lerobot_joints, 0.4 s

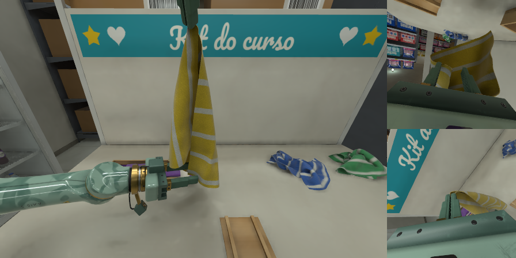R joints 165 4 -86 72 -136 121 -111, 535 7 1308, 84 -8 -53, -41 -73 -54, 2. L joints 108 50 -99 121 -26 1 -69, 538 9 955, 31 -94 -14, 95 31 0, 48. Torso joints 157. Base. Head 0 24. Camera 247 0 1221, 91 0 -41, 0 -100 0
{"right_j1.pos": 164.6, "right_j2.pos": 3.6, "right_j3.pos": -85.6, "right_j4.pos": 71.8, "right_j5.pos": -136.0, "right_j6.pos": 121.2, "right_j7.pos": -111.2, "right_grip.pos": 1, "left_j1.pos": 107.5, "left_j2.pos": 50.4, "left_j3.pos": -98.7, "left_j4.pos": 120.8, "left_j5.pos": -26.3, "left_j6.pos": 1.3, "left_j7.pos": -69.4, "left_grip.pos": 44, "t1.pos": 157.0, "forward.pos": 0.0, "left.pos": 0.0, "turn_left.pos": 0.0, "pan.pos": 0.0, "tilt.pos": 24.0}

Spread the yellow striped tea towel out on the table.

{"right_j1.pos": 164.6, "right_j2.pos": 3.6, "right_j3.pos": -85.6, "right_j4.pos": 71.7, "right_j5.pos": -136.0, "right_j6.pos": 121.3, "right_j7.pos": -111.2, "right_grip.pos": 0, "left_j1.pos": 107.2, "left_j2.pos": 50.7, "left_j3.pos": -98.4, "left_j4.pos": 121.0, "left_j5.pos": -26.7, "left_j6.pos": 1.4, "left_j7.pos": -69.7, "left_grip.pos": 20, "t1.pos": 157.0, "forward.pos": 0.0, "left.pos": -0.1, "turn_left.pos": 0.0, "pan.pos": -0.1, "tilt.pos": 24.1}
